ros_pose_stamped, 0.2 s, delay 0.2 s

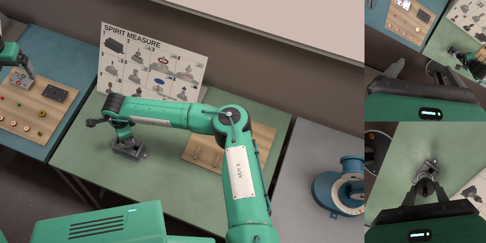R 566 132 125, 0 0 -100, 89 45 0, 49. L 605 420 433, 1 -1 -100, 0 -100 1, 110. Base. Camera 30 -101 1326, 45 2 -89, 6 -100 0
right_pose: {position: {x: 0.5655, y: 0.1323, z: 0.1253}, orientation: {x: -0.526, y: -0.851, z: 0.000, w: 0.002}}
right_gripper: {position: 0.0487}
left_pose: {position: {x: 0.6045, y: 0.4203, z: 0.4332}, orientation: {x: 1.000, y: 0.000, z: 0.003, w: 0.004}}
left_gripper: {position: 0.1100}
base: {forward: 0.0000, left: 0.0000, turn_left: 0.000}

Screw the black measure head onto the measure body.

right_pose: {position: {x: 0.5660, y: 0.1321, z: 0.1244}, orientation: {x: -0.223, y: -0.975, z: -0.002, w: 0.002}}
right_gripper: {position: 0.0637}
left_pose: {position: {x: 0.6045, y: 0.4202, z: 0.4332}, orientation: {x: 1.000, y: 0.000, z: 0.003, w: 0.004}}
base: {forward: 0.0001, left: 0.0001, turn_left: 0.000}
